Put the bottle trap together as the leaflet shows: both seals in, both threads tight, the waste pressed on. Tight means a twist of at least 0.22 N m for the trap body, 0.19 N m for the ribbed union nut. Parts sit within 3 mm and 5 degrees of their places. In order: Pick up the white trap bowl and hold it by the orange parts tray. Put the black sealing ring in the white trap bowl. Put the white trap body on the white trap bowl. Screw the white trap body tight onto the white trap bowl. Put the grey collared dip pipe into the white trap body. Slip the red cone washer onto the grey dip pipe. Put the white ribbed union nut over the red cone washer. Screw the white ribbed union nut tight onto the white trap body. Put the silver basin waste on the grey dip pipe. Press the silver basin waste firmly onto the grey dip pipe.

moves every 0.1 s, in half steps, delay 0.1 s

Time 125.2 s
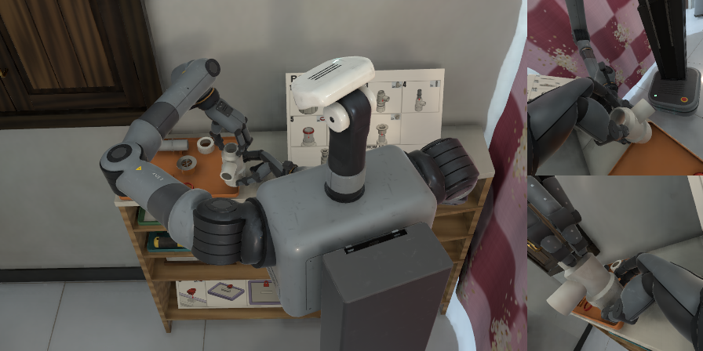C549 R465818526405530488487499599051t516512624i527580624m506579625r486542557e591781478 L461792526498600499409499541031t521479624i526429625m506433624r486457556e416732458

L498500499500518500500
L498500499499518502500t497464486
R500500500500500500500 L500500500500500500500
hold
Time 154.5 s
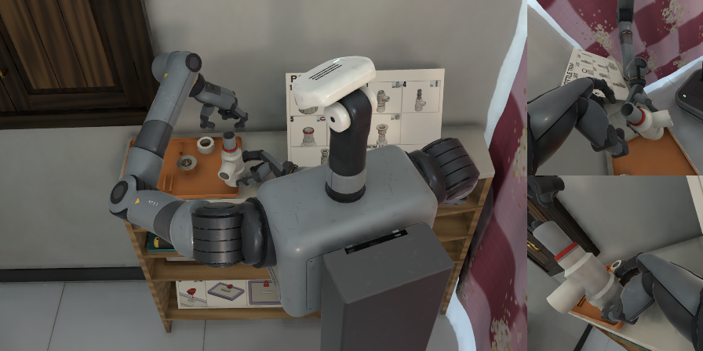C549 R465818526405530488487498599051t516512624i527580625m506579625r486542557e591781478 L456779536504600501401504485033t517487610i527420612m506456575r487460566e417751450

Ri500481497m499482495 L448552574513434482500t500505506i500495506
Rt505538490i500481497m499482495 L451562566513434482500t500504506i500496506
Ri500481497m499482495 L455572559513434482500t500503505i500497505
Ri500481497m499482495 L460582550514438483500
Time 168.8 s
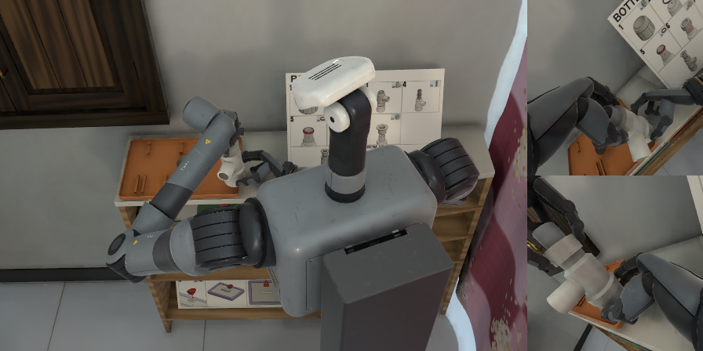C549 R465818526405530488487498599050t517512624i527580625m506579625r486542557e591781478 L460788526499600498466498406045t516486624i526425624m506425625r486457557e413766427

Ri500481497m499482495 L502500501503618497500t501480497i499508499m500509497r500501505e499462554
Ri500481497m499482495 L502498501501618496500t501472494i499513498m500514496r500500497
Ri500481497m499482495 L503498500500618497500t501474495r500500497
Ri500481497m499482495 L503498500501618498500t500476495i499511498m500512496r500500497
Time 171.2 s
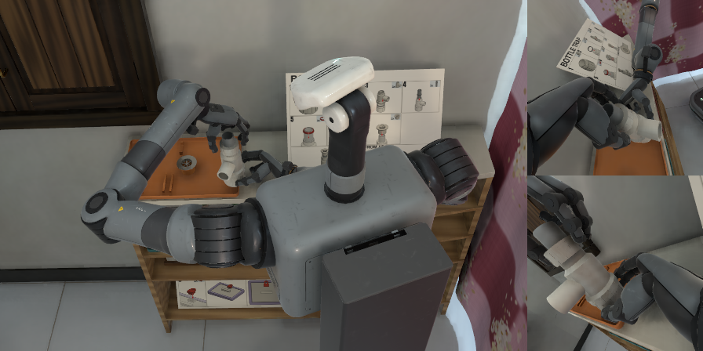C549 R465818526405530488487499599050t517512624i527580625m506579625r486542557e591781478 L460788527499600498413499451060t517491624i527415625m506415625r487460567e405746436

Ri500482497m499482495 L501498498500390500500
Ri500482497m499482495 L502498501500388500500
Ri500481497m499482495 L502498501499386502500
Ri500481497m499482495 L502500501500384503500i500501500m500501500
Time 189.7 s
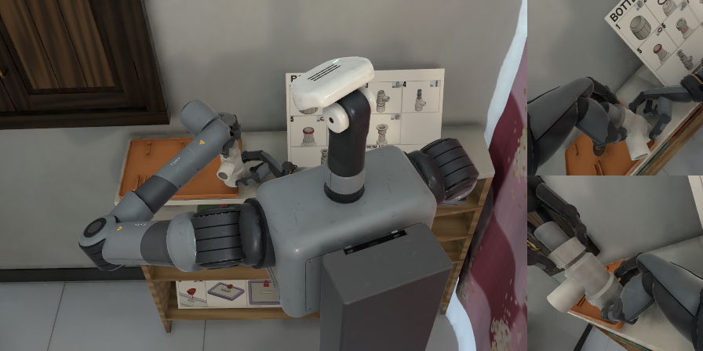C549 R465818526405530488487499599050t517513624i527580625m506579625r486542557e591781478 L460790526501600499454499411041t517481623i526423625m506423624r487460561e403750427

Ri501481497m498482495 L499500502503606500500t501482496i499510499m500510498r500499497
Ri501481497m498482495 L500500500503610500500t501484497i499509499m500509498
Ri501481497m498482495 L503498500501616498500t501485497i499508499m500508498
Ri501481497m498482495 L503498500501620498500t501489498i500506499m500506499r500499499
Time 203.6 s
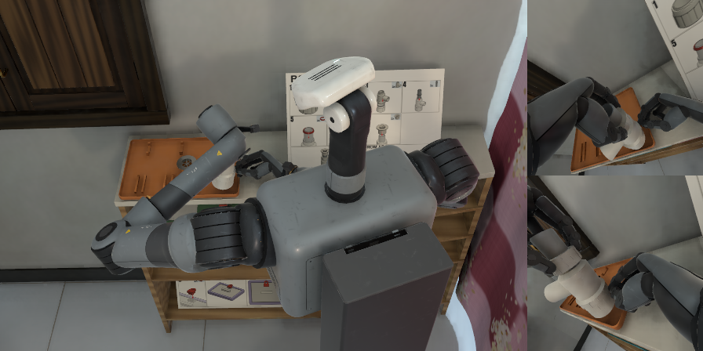C549 R465818527405530489488498599000t519550618i524557624m506548620r487542559e591782477 L458790526500600501515500401037t517482624i526429625m506427625r486458556e409760428

Rt498491506m500503504
Rt498497503i499494500
Rt500506498i500494498m500496498
Rt502521491i499488495m500490495r500500497
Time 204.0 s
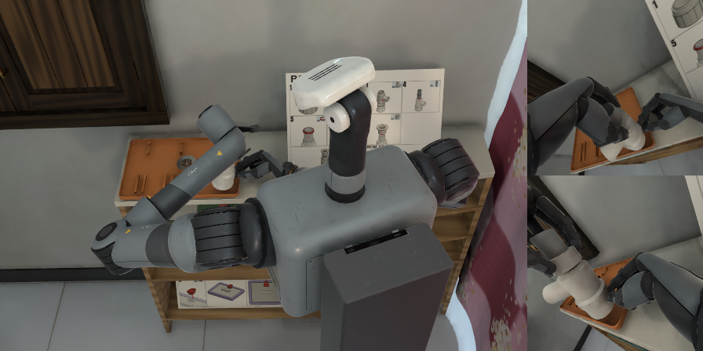C549 R465818527405530489488498599000t517542624i524554625m506551624r487541567e591782477 L458790526500600500515500401038t518483624i526429625m506427625r486457556e409760428

Rt504530484i499483492m500485491
Rt505532482i498481491m500485490
R508496499t504526486i499485493m500489493 L496500505501506498500
R523488501t502512494i499492496m500497497r500500501 L488500514501516493500
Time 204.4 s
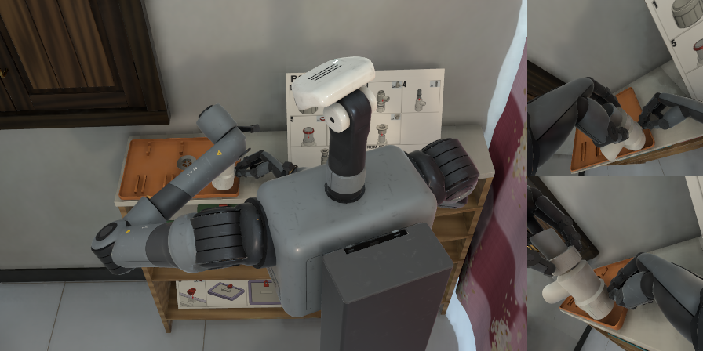C549 R465818527405530489488498599000t517546622i524554625m506548623r487540564e591782477 L458790526500600500514500401039t518483624i526429625m506427625r486457556e409760428

R534480503t500491502i500503500m500510502r500500503 L483500520500522487500t503462487i499518495m500520493
R541472504t500482503i501509501m500514503 L479502522500524487500
R547474503t500486503i500504500m500511503 L481502523500524487500
R549474505t499483503i501507500m500514503 L481504523500524487500
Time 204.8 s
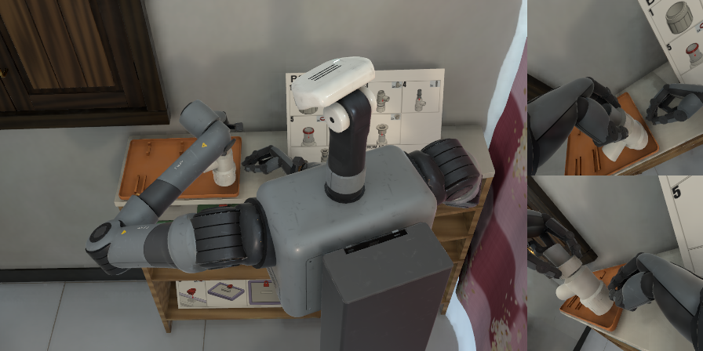C549 R473813527405530489488498599000t517541622i525560625m506555623r487540566e597781476 L455791530509600499498500400036t518481624i526430625m506427625r486457556e407758426

R541478504t500486501i501510500m500513501 L483508523503522487500
R532482506t500483500i501515499m500516500 L485510521502520489500
R519490503t500482500i502517500m500517500 L490514518501514493500m500521491
R507496501t500481500i502518500m500518500 L497516510
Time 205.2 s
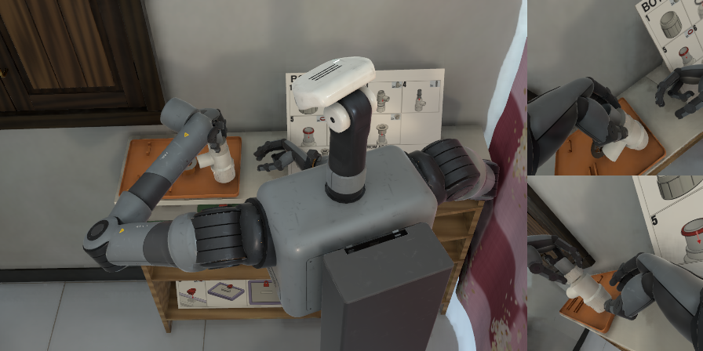C549 R481809529405530489488498599033t517522623i526572625m506572625r487540567e606775477 L452793535517599498482501402034t518480624i526431625m506428625r486457556e406756427

Rt500483500i502516500m500517500 L500514503
L500506500
Rt500494500
hold
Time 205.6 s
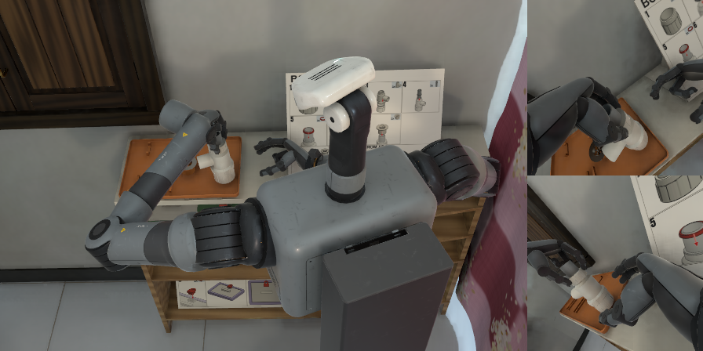C549 R481809529405530489488498599070t517504624i528590625m506591625r487540567e607774478 L452795536518598498481502402036t518481624i526430625m506427625r486457556e407757428

Ri500501500
hold
hold
L500496500
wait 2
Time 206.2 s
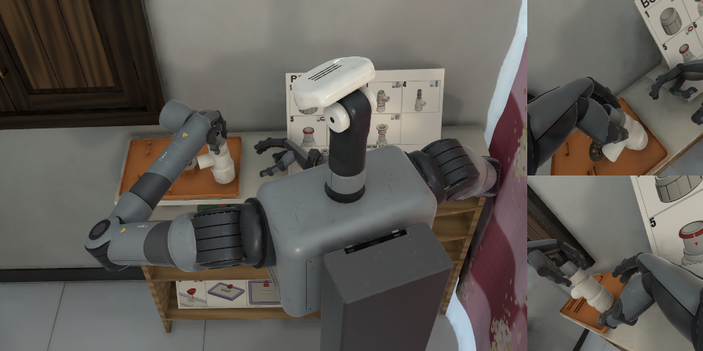C549 R481809529405530489488498599073t517502624i528591625m506592625r487540567e607774478 L452795536517598498481502402038t518482624i526430625m506426626r486457556e407757428

hold
L503500497502500501500
L507502495502500504500
L508502494502500507500
L510502495502500507500
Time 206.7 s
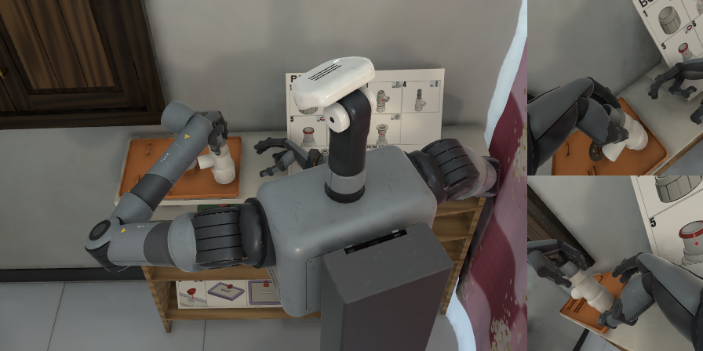C549 R481809529405530489488498599073t517502624i528591625m506592625r487540567e607774478 L452796535516599499481502402038t518483624i526430625m506426626r486457556e407757427

L510502495503500505500
L508504497503500505500
L504506498
L501506498
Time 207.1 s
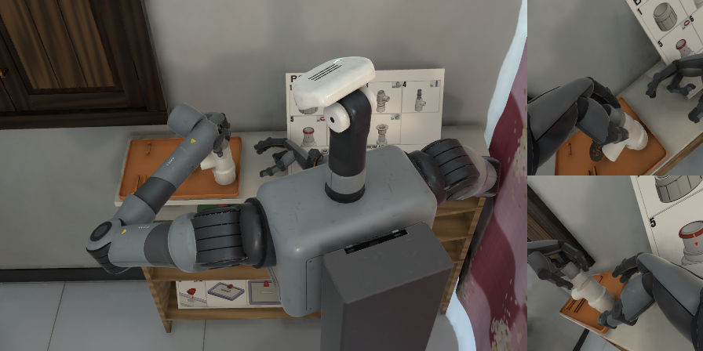C549 R481809529405530489488498599073t517502624i528591625m506592625r487540567e607774478 L454797535511599501481503402038t518483624i526430625m506426626r486457556e407758427

L501504498
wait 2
Lt503461488i499518495m500522492
Lt501480496i499509498m500511497
Lt500501500i500500501m500501500
Li500499500m500499500
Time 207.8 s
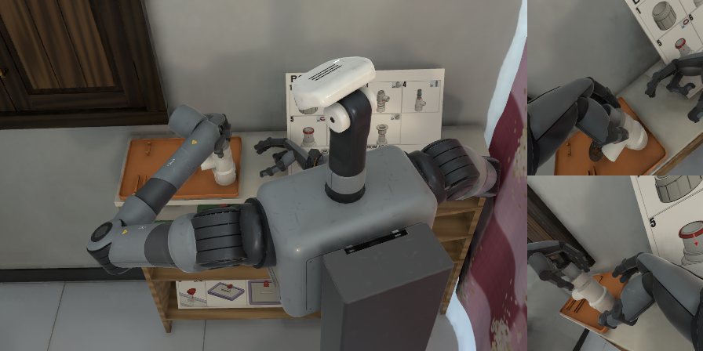C549 R481809529405530489488498599073t517502624i528591625m506592625r487540567e607774478 L454797534511599501481503402040t518484624i526429625m506426626r486457556e407758427

Lt500501500i500499500m500499500
Lt500501500i500498500m500498500
Lt500502500i500497500m500497500
Lt500506499i501491499m500492499r500502504
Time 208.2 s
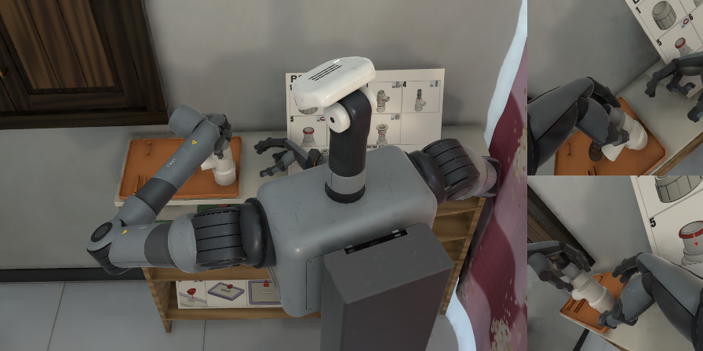C549 R481809529405530489488498599073t517502624i528591625m506592625r487540567e607774478 L454797534511599501481503402045t518486624i526426626m506422626r486457556e407758427

L500500500t500508499i501487499m500488499r500501505
Lt499507499i501489499r500501505
Lm500496499r500501506
hold
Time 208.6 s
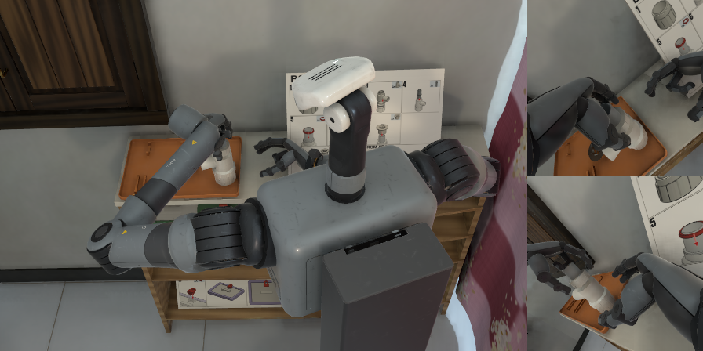C549 R481809529405530489488498599073t517502624i528591625m506592625r487540567e607774478 L454797534511599501481503402065t517494623i527413624m506411625r487459562e407758427

Lr500501504
L500488500t500500501m500501500
L500472500
L500456500t500499500
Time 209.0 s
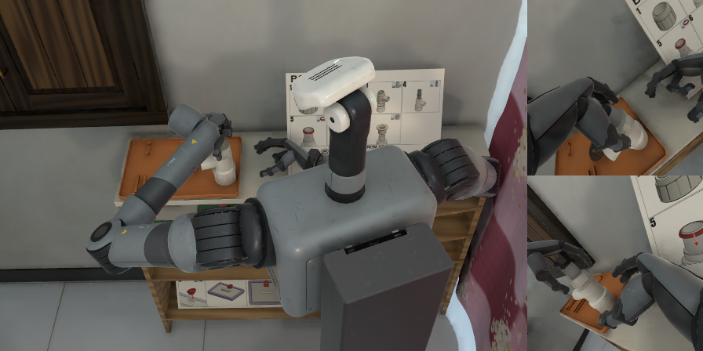C549 R481809529405530489488498599073t517502624i528591625m506592625r487540567e607774478 L454796534511599501481503402065t517495624i527413624m506412624r487460566e407758427

L498444499t500499500
L486452504500506503500
L464470511500514506500m500499500
L441502520499522507500t500502500i500498500m500498500
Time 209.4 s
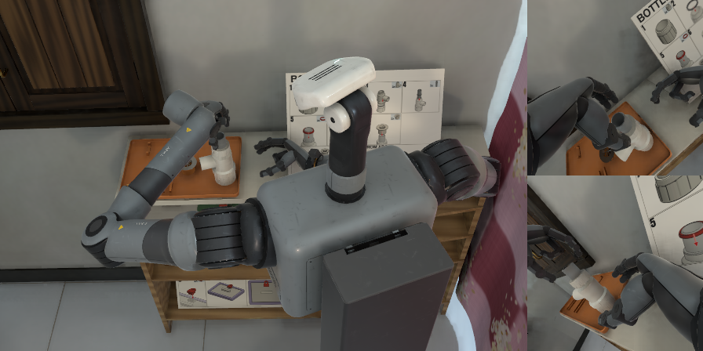C549 R481809529405530489488498599073t517502624i528591625m506592625r487540567e607774478 L452786535510600501478503403064t517494624i527413624m506413624r487460566e405754428

L421534527499528510500t500501500i500499500m500499500
L416558528499530510500t500504500i500496500m500496500
L420572526501528508500m500497500
L434580522502522507500
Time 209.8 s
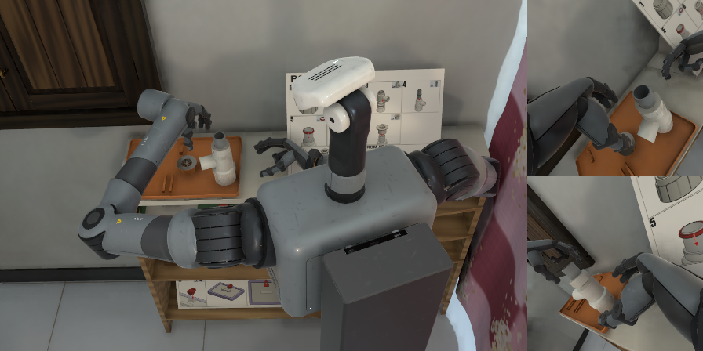C549 R481809529405530489488498599073t517502624i528591625m506592625r487540567e607774478 L435794540503600499458500409069t517496624i527410624m506410624r487460566e405750431

L449584517502516507500
L468572510500510506500
L485552503
L494530500
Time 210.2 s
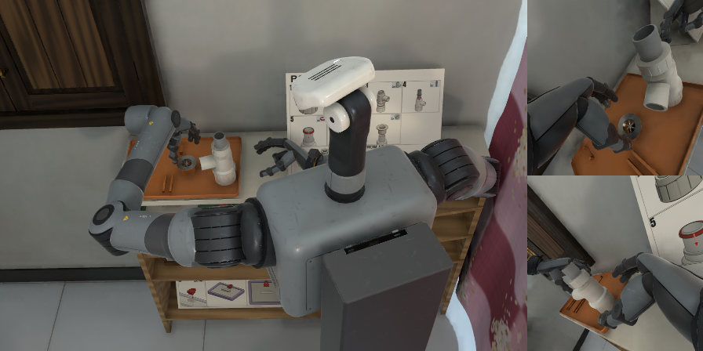C549 R481809529405530489488498599073t517502624i528591625m506592625r487540567e607774477 L426811544499600499449499414072t517498624i528409624m506409624r487460566e408753435

L500512500
hold
hold
L500502500
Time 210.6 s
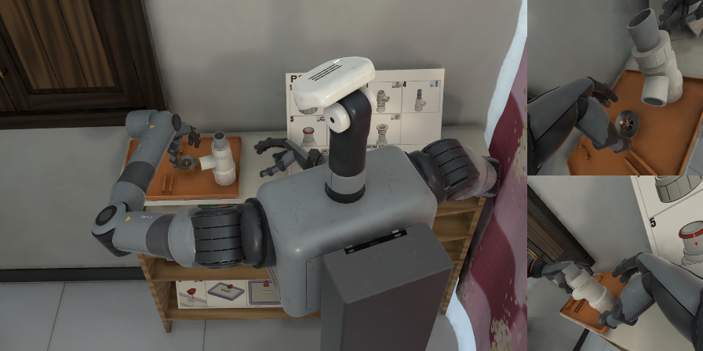C549 R481809529405530489488498599073t517502624i528591625m506592625r487540567e607774478 L425813544499600499449499414072t517498624i528409624m506409624r487460566e409755436

L501516498
L501530498
L501534498
L500532500e505504504
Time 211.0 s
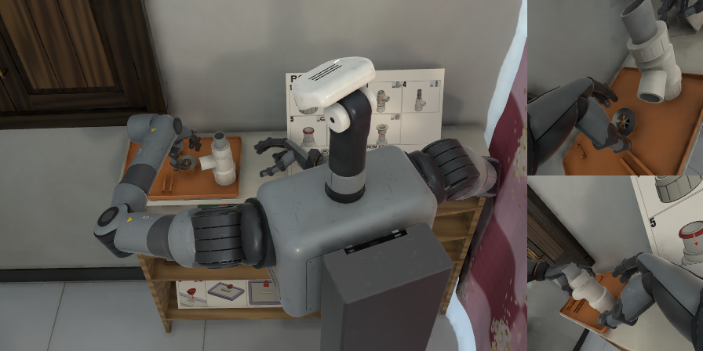C549 R481809529405530489488498599073t517502624i528591625m506592625r487540567e607774478 L425818543499600499449499414072t517498624i528409624m506409624r487460566e410756436

L500526500
L500514500
L501508498
hold
